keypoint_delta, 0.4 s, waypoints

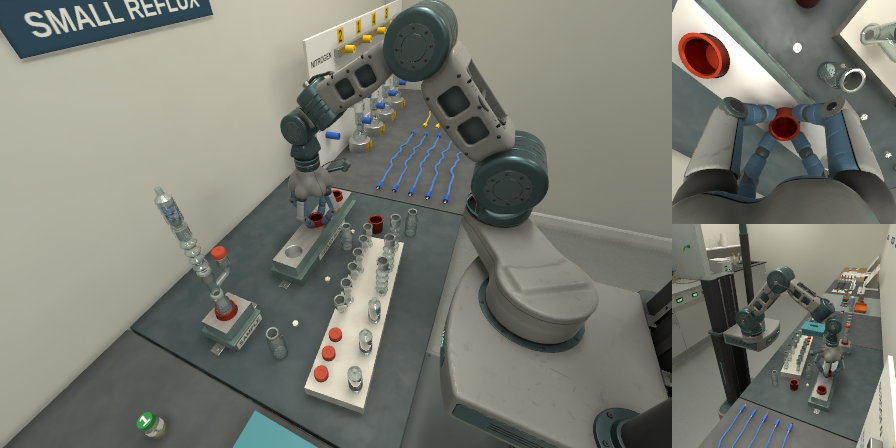R -94 523 631, 0 100 0, -44 0 -90, 36, tips 0 -27 157, 28 0 156, 0 28 156, -27 0 156. Base. Camera 604, -5 66 75, 100 7 0

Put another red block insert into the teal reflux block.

R500501500502500505498500496t500497500i503500500m500503500r496500500
